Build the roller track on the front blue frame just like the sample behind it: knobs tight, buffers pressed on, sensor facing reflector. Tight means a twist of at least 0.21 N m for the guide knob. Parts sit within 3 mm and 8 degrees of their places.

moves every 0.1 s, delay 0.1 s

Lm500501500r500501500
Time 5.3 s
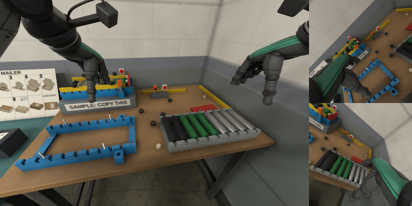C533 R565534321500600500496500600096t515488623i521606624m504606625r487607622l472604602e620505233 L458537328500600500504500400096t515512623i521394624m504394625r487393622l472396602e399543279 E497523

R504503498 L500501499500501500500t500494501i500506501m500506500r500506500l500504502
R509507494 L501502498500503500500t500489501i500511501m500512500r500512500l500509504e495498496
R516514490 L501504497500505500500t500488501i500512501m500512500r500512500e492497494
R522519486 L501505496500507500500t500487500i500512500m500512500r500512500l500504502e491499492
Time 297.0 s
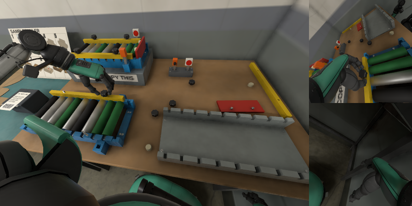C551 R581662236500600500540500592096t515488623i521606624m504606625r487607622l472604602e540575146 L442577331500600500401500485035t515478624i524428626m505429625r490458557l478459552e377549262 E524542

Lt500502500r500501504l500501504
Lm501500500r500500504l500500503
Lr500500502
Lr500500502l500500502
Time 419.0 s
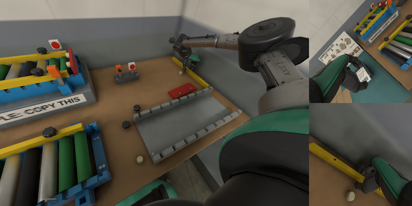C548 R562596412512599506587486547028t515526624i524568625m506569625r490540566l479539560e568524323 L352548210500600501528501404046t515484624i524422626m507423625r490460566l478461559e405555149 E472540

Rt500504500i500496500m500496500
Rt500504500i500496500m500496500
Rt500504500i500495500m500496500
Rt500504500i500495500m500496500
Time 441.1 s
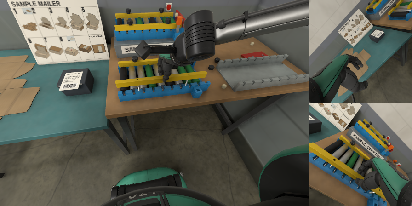C555 R510571332498600506479494598010t515535624i523560625m506560625r489543556l478542551e597500288 L353545257500600501498501400046t515484624i524422626m507423625r490460566l478461559e385553183 E490545

R500500499500501499500
R500500499
R500500499500501500500
R500500499501502500500
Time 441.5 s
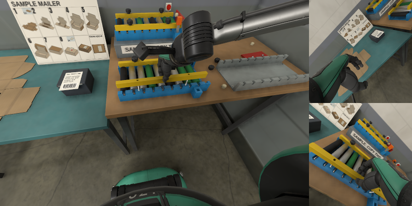C555 R510572332500600506480494598010t515535624i523560625m506560625r489543556l478542551e596499288 L353545257500600501498501400046t515484624i524422626m507423625r490460566l478461559e385553183 E490545

hold
R500501500500500499500
R500502500
hold
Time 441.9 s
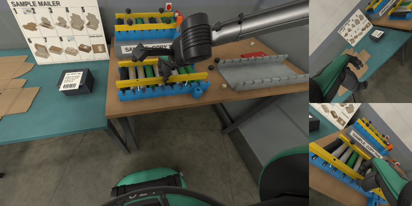C555 R510572332501600506481494598010t515535624i523560625m506560625r489543556l478542551e595499289 L353545257500600501498501400046t515484624i524422626m507423625r490460566l478461559e385553183 E490545

R500501500
R500501500
R500501500
R501501500
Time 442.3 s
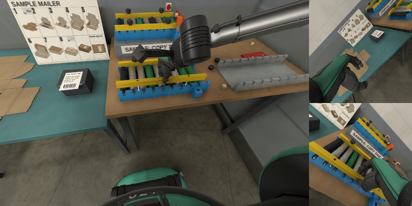C555 R510573332501600506481494598010t515535624i523560625m506560625r489543556l478542551e595499289 L353545257500600501498501400046t515484624i524422626m507423625r490460566l478461559e385553183 E490545

R501502500
R500502500
Rt504530487
R500500500
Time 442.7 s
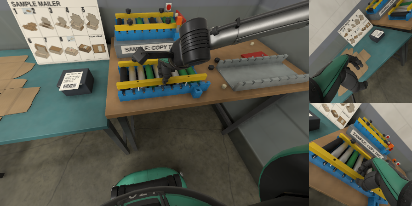C555 R510574332501600506481494598010t515535624i523560625m506560625r489543556l478542551e595499289 L353545257500600501498501400046t515484624i524422626m507423625r490460566l478461559e385553183 E490545

hold
hold
R500501500
R500503500
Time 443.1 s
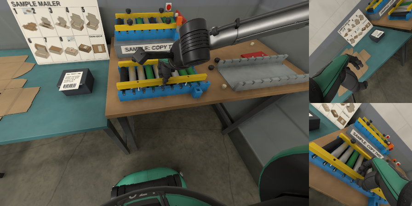C555 R510574332501600506481494598010t515535624i523560625m506560625r489543556l478542551e595499289 L353545257500600501498501400046t515484624i524422626m507423625r490460566l478461559e385553183 E490545

R500504500
R500504500
R500504500501500501500
R500504500
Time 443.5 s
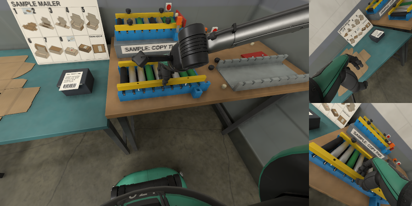C555 R510576332500600506481494598010t515535624i523560625m506560625r489543556l478542551e594500290 L353545257500600501498501400046t515484624i524422626m507423625r490460566l478461559e385553183 E490545

R501505500e501505502
R500505500e500505503
R500505500
R500504500
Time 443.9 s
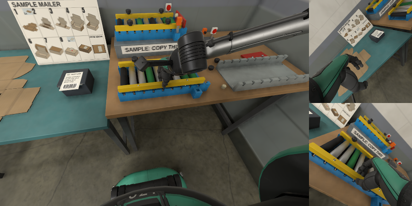C554 R510579332500600507481493598010t515535624i523560625m506560625r489543556l478542551e595502291 L353546257500600501498501400046t515484624i524422626m507423625r490460566l478461559e385553183 E490545

R501505500
R501506500
R500499501
hold
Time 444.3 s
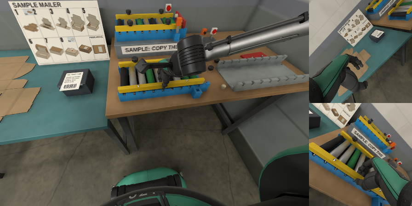C554 R510580332500600508481492598010t515535624i523560625m506560624r489543556l478542551e595503292 L353546257500600501498501400046t515484624i524422626m507423625r490460566l478461559e385553183 E490545

Rt503531485
hold
hold
hold
hold
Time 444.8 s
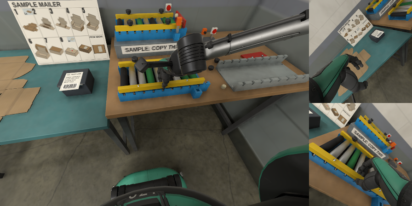C554 R510579332500600507481493598010t515535624i523560625m506560624r489543556l478542551e594502291 L353546257500600501498501400046t515484624i524422626m507423625r490460566l478461559e385553183 E490545

R500500501498500499500
hold
R500502501499500500500
R501503500
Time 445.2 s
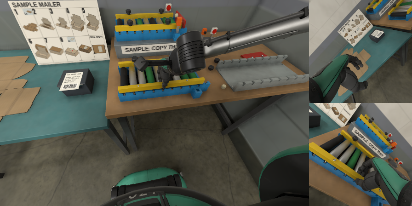C554 R510579332501600505481495598010t515535624i523560625m506560624r489543556l478542551e594502292 L353546257500600501498501400046t515484624i524422626m507423625r490460566l478461559e385553183 E490545

R501504500t503531486i499486495m499488494
R500505501
R500500501500500500500
hold
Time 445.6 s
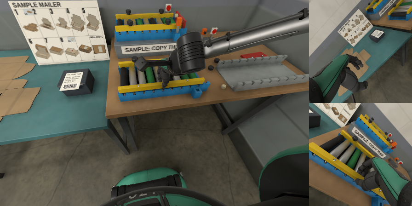C554 R510580332500600505481495598010t515534624i524559625m506559624r489543556l478542551e594502292 L353546257500600501498501400046t515484624i524422626m507423625r490460566l478461559e385553183 E490545

hold
hold
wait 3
R500500500499500500500
R500500499
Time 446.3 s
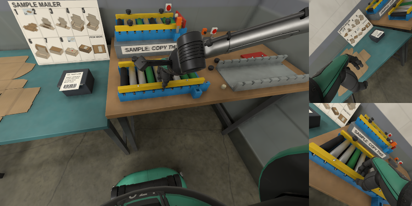C554 R510579332500600505481495598010t515535624i524560625m506560624r489543556l478542551e594502292 L353546257500600501498501400046t515484624i524422626m507423625r490460566l478461559e385553183 E490545

R500499499499500499500
R501499499499500499500
R500500499
R500501499
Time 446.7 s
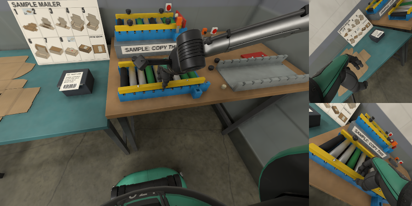C555 R510579331501600504481497598010t515535624i524560625m506560624r489543556l478542551e594502291 L353546257500600501498501400046t515484624i524422626m507423625r490460566l478461559e385553183 E490545

R500501499
R500501499
R500502499
R501502499
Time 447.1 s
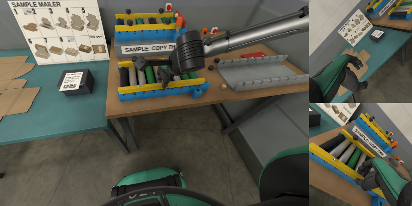C555 R510580331501600504481497598010t515535624i524560625m506560624r489543556l478542551e594502291 L353546257500600501498501400046t515484624i524422626m507423625r490460566l478461559e385553183 E490545

R501502499
R500502499
R500502499
hold
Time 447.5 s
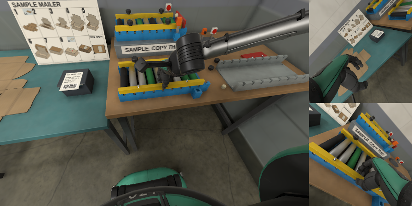C554 R510581331501600504481496598010t515535624i524560625m506560624r489543556l478542551e594502292 L353546257500600501498501400046t515484624i524422626m507423625r490460566l478461559e385553183 E490545

hold
R500499500500500500500
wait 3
R500500500t502525490i498488496m500490496
Rt501510497i499495499m500496499
Rt500499500i500501500m500501500
Rt500499500i500501500
Rt500499500i500502500m500502500
